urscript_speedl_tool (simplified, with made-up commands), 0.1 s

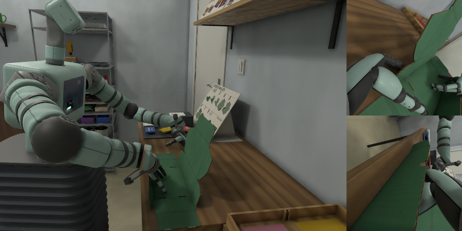R -27 463 761, 51 86 9, -13 -3 99, 81, tips 13 -11 103, 18 86 105, 3 90 105. L 23 422 951, -48 23 -85, -84 -38 38, 81, tips 13 10 103, 18 -89 104, 3 -90 105. Camera 1276, 0 27 96, 100 -2 0

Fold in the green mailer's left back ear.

right: speedl(in_tool([0.000, 0.000, 0.000, 0.00, 0.00, 0.00]), a=5)
right: rq_move(27)
right: set_thumb([0.000, 0.000, 0.000])
right: set_index([0.000, 0.000, 0.000])
right: set_middle([0.000, 0.000, 0.000])
left: speedl(in_tool([-0.038, 0.052, -0.042, 0.05, -0.25, 0.11]), a=5)
left: rq_move(0)
left: set_thumb([0.000, 0.000, 0.000])
left: set_index([0.000, 0.000, 0.000])
left: set_middle([0.000, 0.000, 0.000])
